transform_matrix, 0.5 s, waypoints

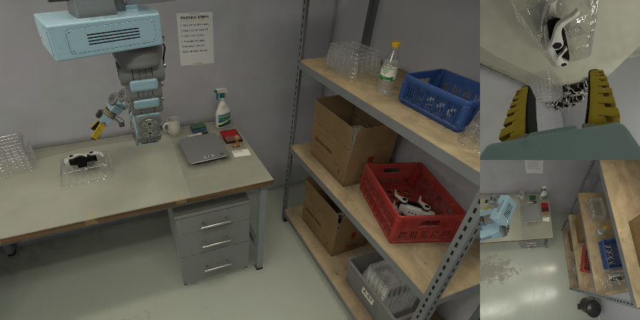R 0 584 208, -68 19 -71, -26 -97 0, 81. Base. Camera -246 -1066 1043, 48 67 -56, 81 -58 0
matrix: 0.685 -0.262 -0.680 0.000 -0.183 -0.965 0.187 0.584 -0.705 -0.004 -0.709 0.208; gripper: 0.081
base: 0.000 0.000 0.000

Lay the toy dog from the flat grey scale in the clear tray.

done
